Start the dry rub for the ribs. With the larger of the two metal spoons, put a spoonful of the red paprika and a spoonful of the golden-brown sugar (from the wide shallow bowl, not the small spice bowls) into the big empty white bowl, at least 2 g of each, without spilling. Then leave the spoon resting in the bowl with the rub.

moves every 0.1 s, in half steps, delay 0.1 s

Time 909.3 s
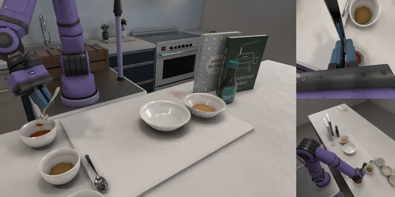C527 R428574375553579471455498411008e415461463

R501498504
hold
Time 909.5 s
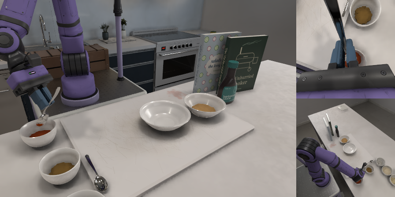C527 R428574375553579471455498411008e415461463

hold
R500508500499500498500
R500520500
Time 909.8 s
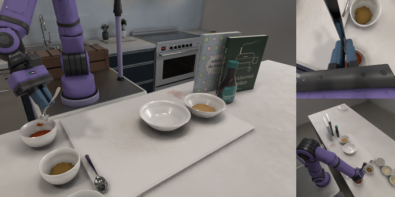C527 R428574375553579471455498411008e415461463

R498536501499500498500
R497548503
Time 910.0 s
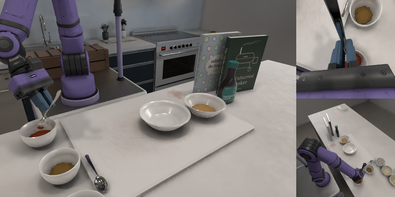C527 R428579374554579470455498411008e416462458

R497554503503500503500
R500552503506500513500
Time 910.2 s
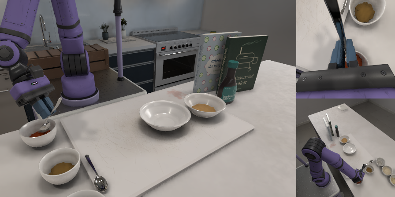C527 R428583374554579470455498411008e416463455

R500544503512500524500
R498536504516500531500
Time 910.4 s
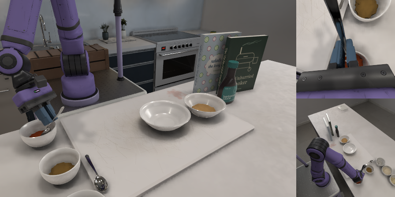C527 R428589374549583473455498411008e418464450

R492528506516500534500
R486522509514500535500e542506494
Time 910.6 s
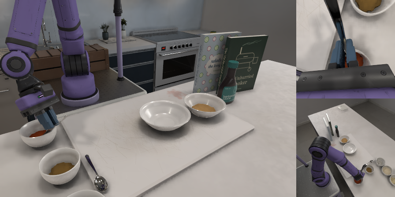C527 R428593375538590479455498411008e421465448

R486516509514500535500
R488510508515500537500
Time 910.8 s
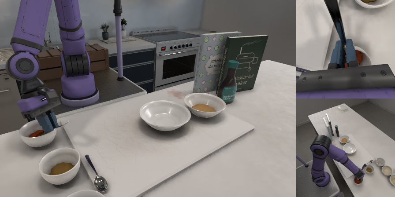C527 R426596376523596485456497410008e428466447

R492504506517500535500
R495500504518500537500
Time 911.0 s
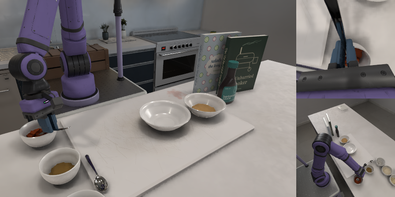C527 R425597376511599491456496410008e433468447

R500494503518500537500
R503490500517500535500
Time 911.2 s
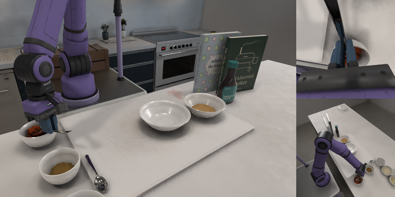C527 R425596376497600498457496410008e441470446

R506486500517500535500e587528500
R509480498517500535500
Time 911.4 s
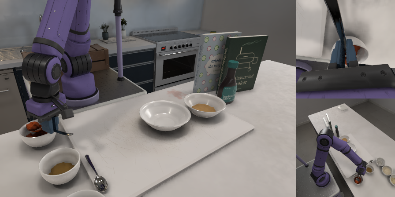C527 R425595376484599504457496410008e450472446

R512472495516500534500
R510466497513500531500
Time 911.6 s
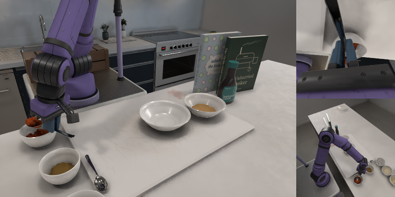C527 R427592375472595509458496409008e458476447

R509470498509500523500
R507476499507500515500
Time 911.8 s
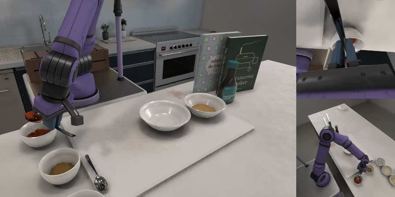C527 R428590375464593512458496409008e461477447

R504486502
hold
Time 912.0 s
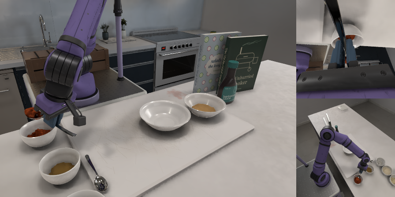C527 R428588374460591514458496409008e464478448

hold
hold
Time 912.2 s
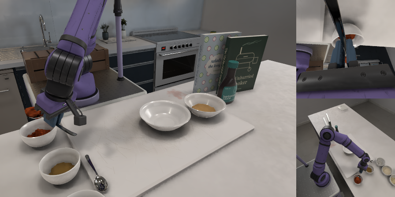C527 R428587374460591514458496409008e464478448

hold
R498498501
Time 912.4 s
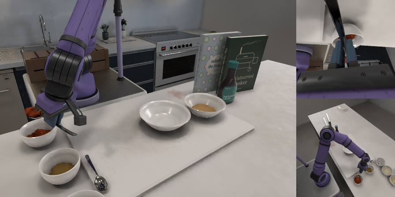C527 R429587374460591514458496409008e464478448

R497498500
R497500500
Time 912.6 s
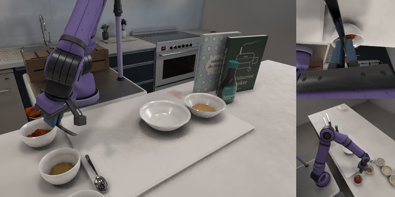C527 R428587374460591514458496409008e464478448

hold
hold
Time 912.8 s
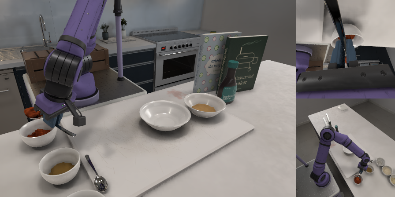C527 R428588374460591514458496409008e464478448

hold
R511496504500504500500
R527496504501506502500
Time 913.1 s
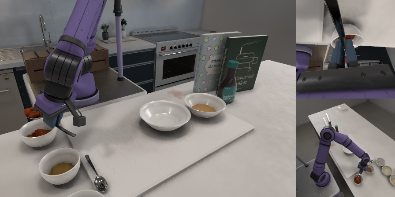C527 R428588374461591514458496409008e464478448

R548496504501510502500
R565496505500516500500
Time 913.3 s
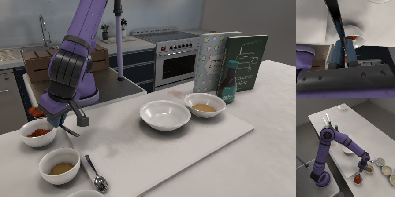C527 R432587374460590516455496411008e465479448

R580496505500520500500e537518510
R590496505500520500500
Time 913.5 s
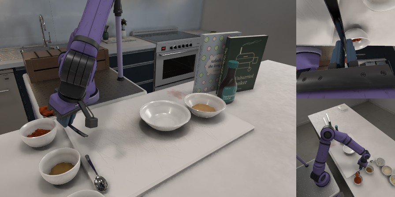C527 R443587375462590519447496415008e470481450

R593498505500522500500
R595498506500522500500
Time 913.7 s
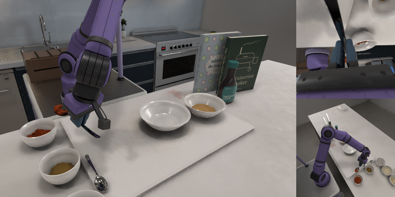C527 R453587375463590522441496420008e474483451

R593498508499522498500e539524509
R590498507499522498500
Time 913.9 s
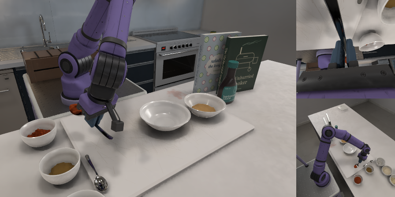C527 R463587376465590525434496425008e478486452

R589498509500522500500
R587498507502522499500
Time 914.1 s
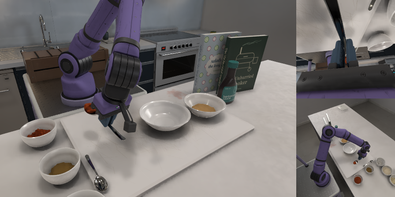C527 R471587376467591527430495429008e480487452

R587498507502522499500
R587498507500522500500e535530504
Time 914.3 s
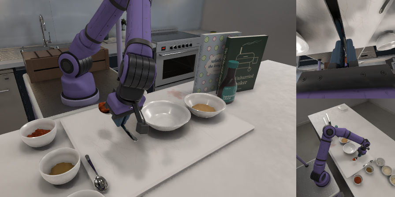C527 R480587377469590530424496435008e483490452

R589498509500522500500
R588500512500522500500
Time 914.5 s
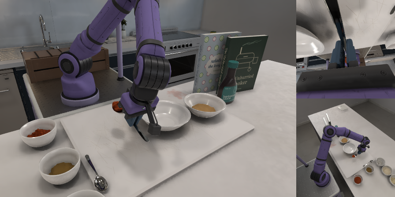C527 R493587378472590533418495443008e489494453

R583498511499522498500
R582498510499522498500e527526504
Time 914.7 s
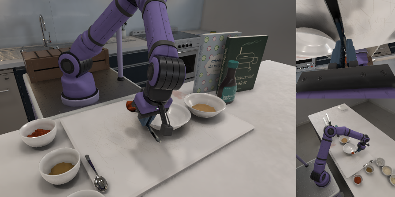C527 R500587379474590534414495448008e490496453

R577502511499520498500
R572504510497518497500
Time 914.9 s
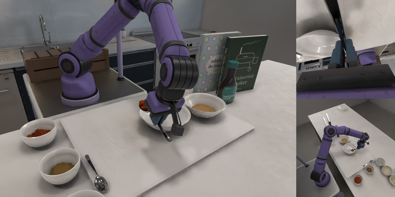C527 R511587380478591536410495457008e495500454

R556502507490514495500
R541500508484510493500
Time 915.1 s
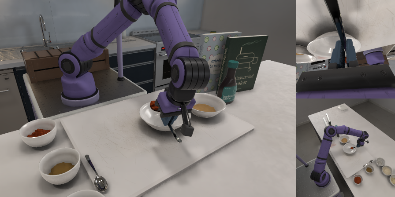C527 R516588381481591536408496462008e495501454

R525496508473506489500
R510490505466504487500e492472559
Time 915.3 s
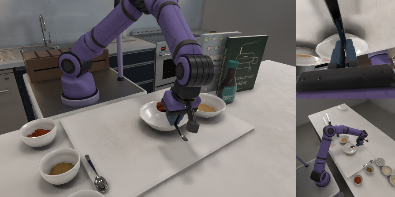C527 R521588381485594529406496465008e496501456

R501488507459502485500
R496486511456500485500
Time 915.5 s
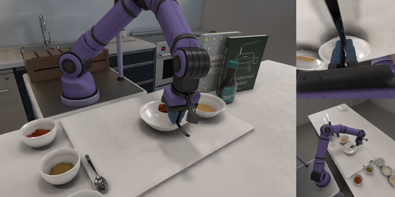C527 R521587382490598516406496467008e495497462

R492484515455500483500
R490480519452500483500
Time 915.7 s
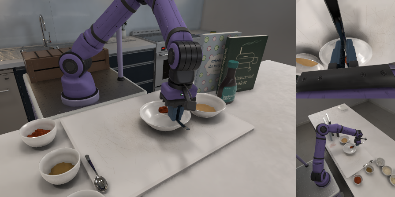C527 R521586383496600500406496467008e493493470

R490476522452500483500e464462588
R491474526450498485500
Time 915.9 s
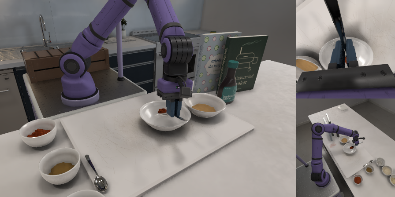C527 R520583386504597478405497468008e487486484

R489474527449500483500
R487476532448500481500
